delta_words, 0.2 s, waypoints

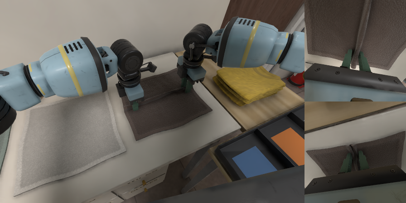R 138 439 423, 1 100 0, 40 0 -92, 22. L -68 439 334, 0 100 0, 40 0 -92, 22. Base. Head -12 52. Camera 1275, 0 78 62, 100 0 0

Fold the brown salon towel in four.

R right 1 down 3 tipnear 1 close 7 L down 2 close 7 E499500
